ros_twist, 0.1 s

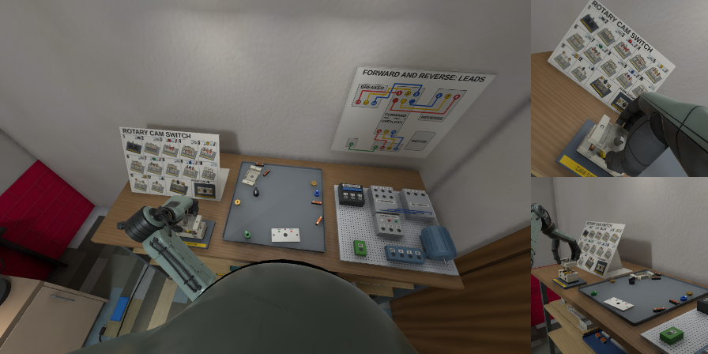R 395 387 104, 0 0 -100, 100 8 0, 51, tips 20 23 148, 27 93 150, 5 93 150, -16 87 146. Base. Camera 103 16 833, 60 13 -79, 21 -98 0

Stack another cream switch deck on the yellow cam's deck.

twist: {linear: {x: 0.000, y: 0.001, z: -0.058}, angular: {x: 0.00, y: 0.00, z: 0.00}}
gripper: {position: 0.036}
thumb: {thumb_x: 0.000, thumb_y: 0.000, thumb_z: 0.000}
index: {index_x: 0.000, index_y: 0.000, index_z: 0.000}
middle: {middle_x: 0.000, middle_y: 0.000, middle_z: 0.000}
ring: {ring_x: 0.000, ring_y: 0.000, ring_z: 0.000}
cmd_vel: {linear: {x: 0.000, y: 0.000}, angular: {z: 0.00}}
